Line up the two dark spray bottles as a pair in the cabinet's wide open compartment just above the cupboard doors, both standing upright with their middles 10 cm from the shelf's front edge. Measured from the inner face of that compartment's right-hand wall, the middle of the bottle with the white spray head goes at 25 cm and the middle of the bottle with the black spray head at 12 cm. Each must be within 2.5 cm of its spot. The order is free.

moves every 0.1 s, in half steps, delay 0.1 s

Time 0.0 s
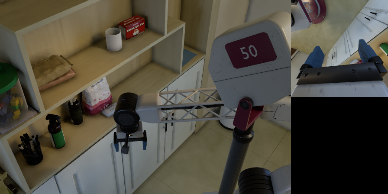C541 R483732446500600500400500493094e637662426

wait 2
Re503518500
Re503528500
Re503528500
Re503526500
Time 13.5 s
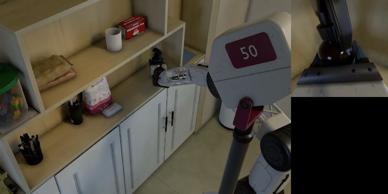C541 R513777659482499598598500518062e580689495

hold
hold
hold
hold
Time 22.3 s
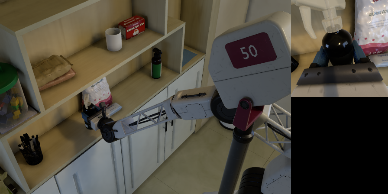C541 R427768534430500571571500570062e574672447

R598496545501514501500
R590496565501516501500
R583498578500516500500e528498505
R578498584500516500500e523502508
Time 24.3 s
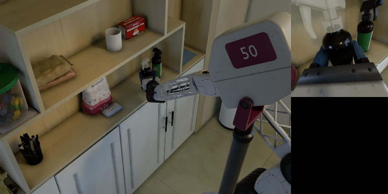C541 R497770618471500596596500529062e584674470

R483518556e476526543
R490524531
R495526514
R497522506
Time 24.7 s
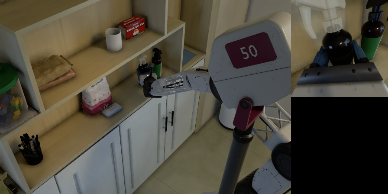C541 R494774630471500596596500529062e579680479

R499516501
R500510500499500499532
hold
hold
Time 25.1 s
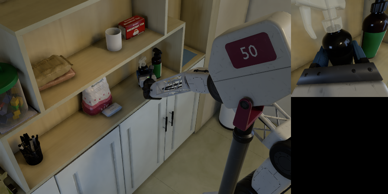C541 R493777631471500596596500529062e578681481

hold
hold
hold
hold
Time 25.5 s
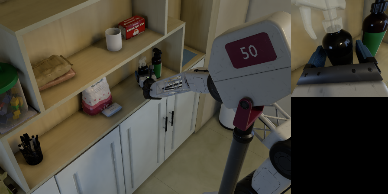C541 R493777631471500596596500529094e578681481

hold
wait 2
R502500489
R506500479
R513498460
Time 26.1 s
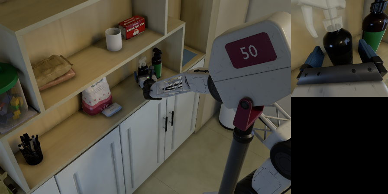C541 R494777629471500596596500529094e578681481

R518496440
R522494422
R527494410
R530494404e539480429
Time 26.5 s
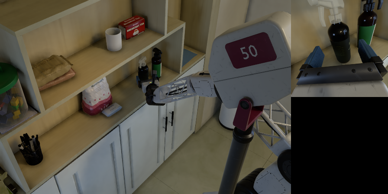C541 R498777615471500596596500529094e582677472

R528494406
R526494417
R522494430
R515498451
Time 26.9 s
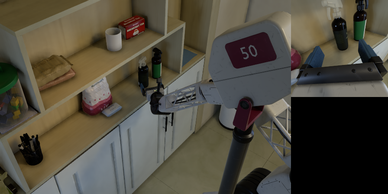C541 R504775596471500596596500529094e591672458

R508498471
R504500487
hold
hold
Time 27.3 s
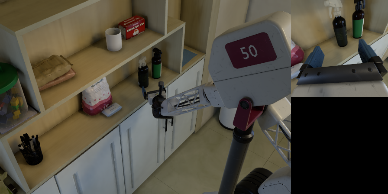C541 R506775591471501596596500529094e594670453

hold
hold
hold
hold
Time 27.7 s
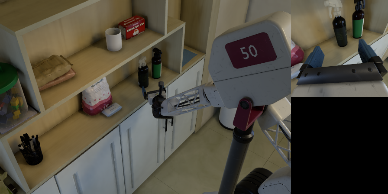C541 R506775591471501596596500529094e594670453

hold
hold
hold
hold
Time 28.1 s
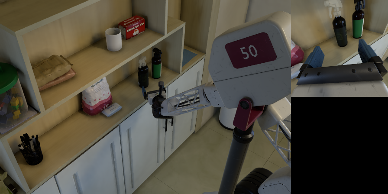C541 R506775591471501596596500529094e594670453

done
